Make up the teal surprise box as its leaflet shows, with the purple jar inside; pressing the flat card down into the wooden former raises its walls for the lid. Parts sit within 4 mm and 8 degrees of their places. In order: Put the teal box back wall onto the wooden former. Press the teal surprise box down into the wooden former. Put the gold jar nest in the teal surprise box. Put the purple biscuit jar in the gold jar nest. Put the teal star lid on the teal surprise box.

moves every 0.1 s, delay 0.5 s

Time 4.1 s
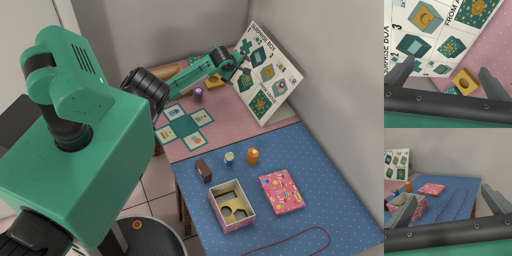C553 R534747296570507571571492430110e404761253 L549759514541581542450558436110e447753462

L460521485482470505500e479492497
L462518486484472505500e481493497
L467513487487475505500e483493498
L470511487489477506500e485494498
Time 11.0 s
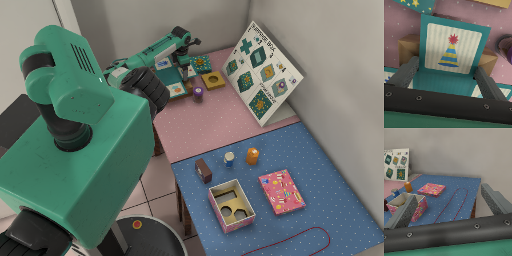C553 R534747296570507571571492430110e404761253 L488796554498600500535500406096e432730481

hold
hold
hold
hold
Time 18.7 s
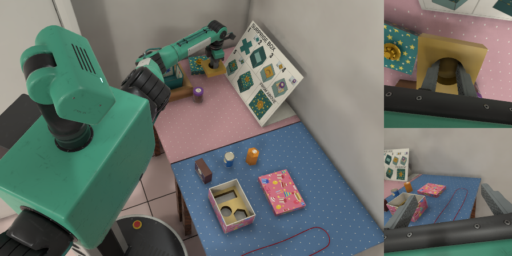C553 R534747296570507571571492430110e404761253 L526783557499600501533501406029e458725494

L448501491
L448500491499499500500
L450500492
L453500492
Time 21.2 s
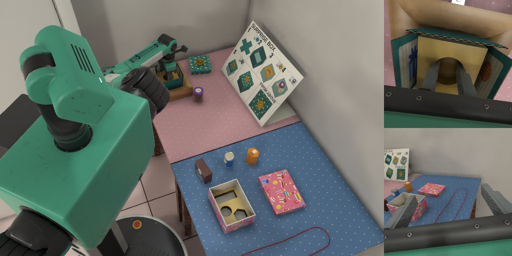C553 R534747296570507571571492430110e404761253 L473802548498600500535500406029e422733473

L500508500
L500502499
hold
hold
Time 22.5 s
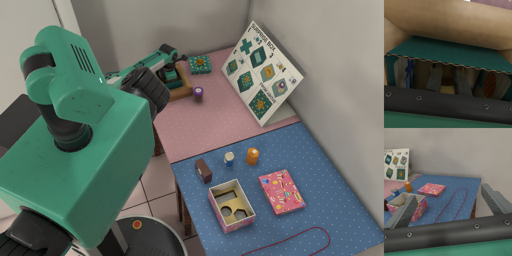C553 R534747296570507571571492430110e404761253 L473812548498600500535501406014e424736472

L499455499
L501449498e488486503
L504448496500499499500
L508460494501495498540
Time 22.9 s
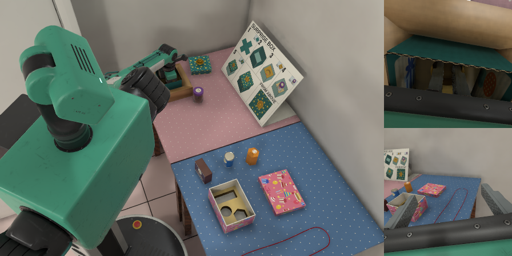C553 R534747296570507571571492430110e404761253 L473810548498600500535501406015e423734472

L510477492503489498540
L513491491505485497540
L516497489506483496540
L517500488506482496540
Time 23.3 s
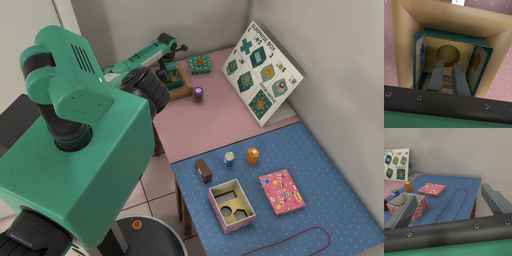C553 R534747296570507571571492430110e404761253 L473792547499600501535501406015e418729473

L517501488506483496540
L517501488506483496540
L517501487506483496522
L517501487506483496500
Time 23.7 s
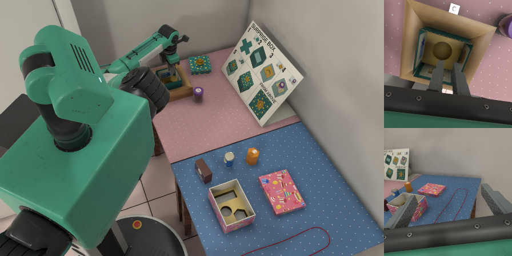C553 R534747296570507571571492430110e404761253 L478783544501600506551505414015e417732470

L517501487506484496500
L517501487506483496500
L516501488506483496500
L516501488506483496500
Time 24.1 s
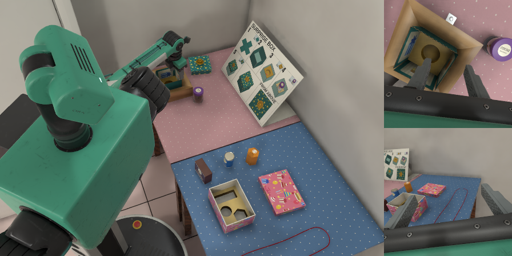C553 R534747296570507571571492430110e404761253 L486783539504599516571508430068e420739463

L517500488506483496500
L516500487506483496500
L516501487506483496500
L515501487506484496500
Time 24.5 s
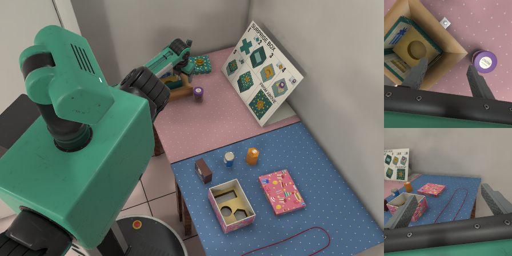C553 R534747296570507571571492430110e404761253 L493784534504596526587509451068e424747457

L516501488506483496500
L515501488506483496500
L513502489506484497500
L510504491505487497500
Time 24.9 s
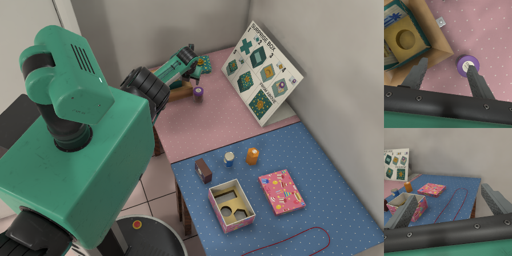C553 R534747296570507571571492430110e404761253 L500784529502594535597507475068e431754450

L507508494503493498500
L504508496501497499500
L501505498
hold
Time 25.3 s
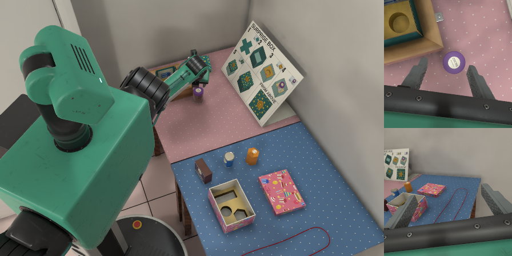C553 R534747296570507571571492430110e404761253 L507785524497590544600503500068e440761443

hold
hold
hold
hold
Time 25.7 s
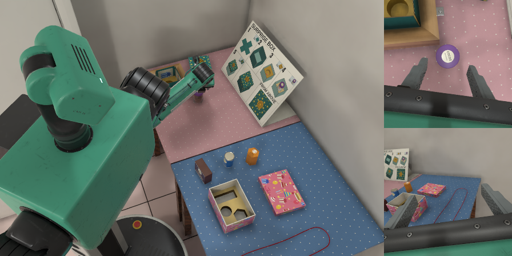C553 R534747295570507571571492430110e404761253 L510788521495588547599500510068e443763440

L498499501
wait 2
L499500500
hold
L499501500
L498508505
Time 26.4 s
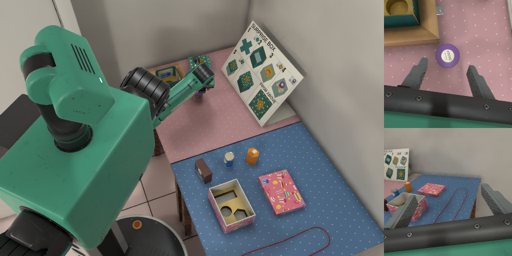C553 R534747295570507571571492430110e404761253 L510788522495588547599501510068e443763440

L498517510
L497523513
L497523513
L498520511
L499514508
L499507504
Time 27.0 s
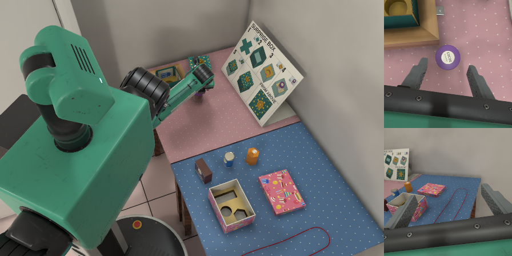C553 R534747295570507571571492430110e404761253 L510792524495588546599501510068e443763440

hold
hold
hold
L499499500500500500472
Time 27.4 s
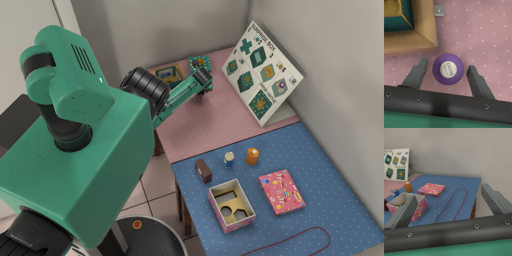C553 R534747296570507571571492430110e404761253 L509801528495588546599501510068e444763441

hold
hold
hold
L499493500
L499482500
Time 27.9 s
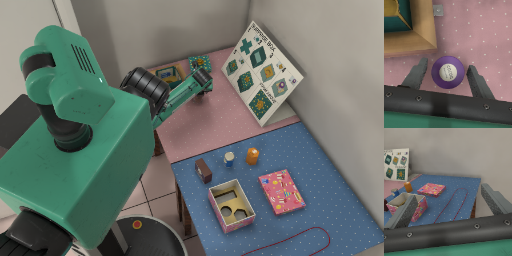C553 R534747295570507571571492430110e404761253 L509801529495588546599501510058e444763441

L499467500
L500454500
L496451501501501500500
L491455504500503500500e491491517
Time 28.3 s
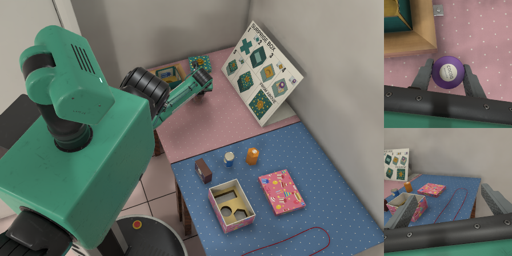C553 R534747296570507571571492430110e404761253 L509800529495588546599501510049e444763441

L486466508500508500500
L485480510500514500500
L483491511500518500500
L481496512500519500500
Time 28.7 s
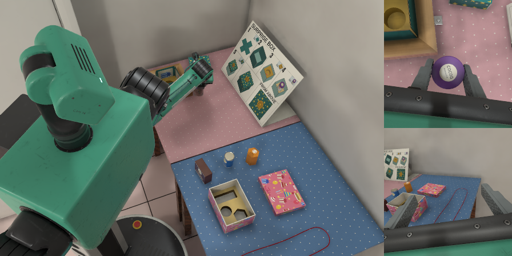C553 R534747296570507571571492430110e404761253 L509784529495588547600501509049e444761445

L479499512500520500500
L478500512500520500500
L478500512500519500500
L478499512500519499500
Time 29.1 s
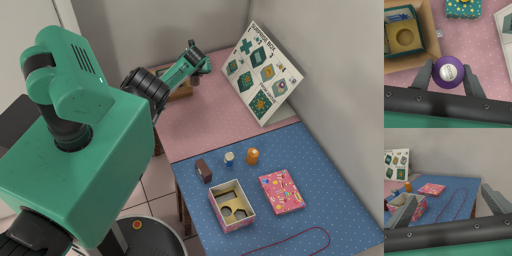C553 R534747296570507571571492430110e404761253 L503774533503588547600501492049e435756450

L478499512500519500500
L478500512500519500500
L478500512500519500500
L478500512500519500500
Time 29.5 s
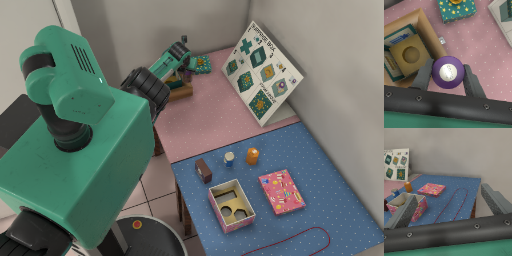C553 R534747296570507571571492430110e404761253 L494775538516588544593501463049e422749451

L479500511500519500500
L479500511500519500500
L481500509501516500500
L486499506501512500500
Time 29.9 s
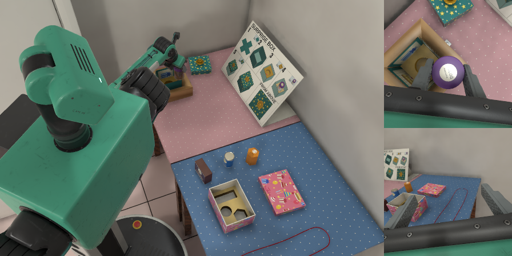C553 R534747296570507571571492430110e404761253 L485775543528589537579500439049e412741452

L492499504500507500500
L497499502
hold
L499499499
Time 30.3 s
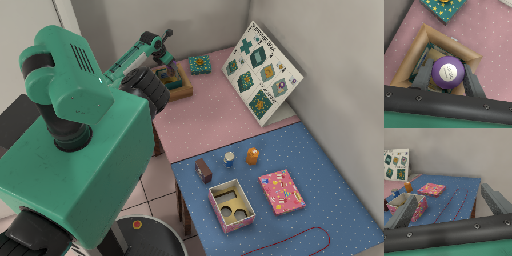C553 R534747296570507571571492430110e404761253 L477775548537588528560500420049e406734455

hold
hold
L500499499500501500500
hold
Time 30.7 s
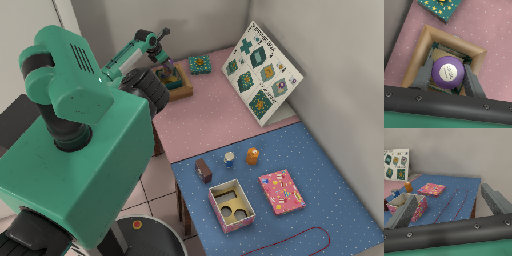C553 R534747296570507571571492430110e404761253 L475776549539588526555500416049e405732456

hold
L501511500
L501523500
L501533500
L500535500
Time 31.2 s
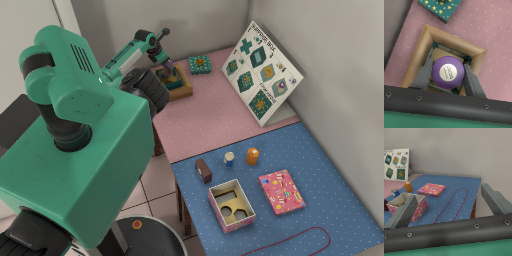C553 R534747296570507571571492430110e404761253 L474776549539588526554500416049e405732456

L499530500
L499522500
L499515500
L500514499
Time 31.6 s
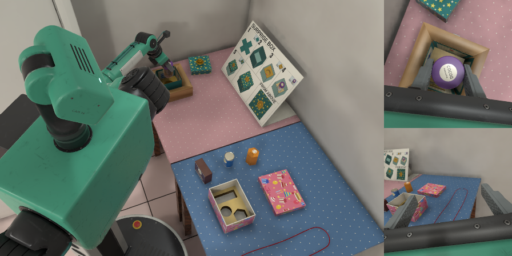C553 R534747296570507571571492430110e404761253 L475782549539588526554500416049e407735455

L500514499
L499514499
L499509500
hold
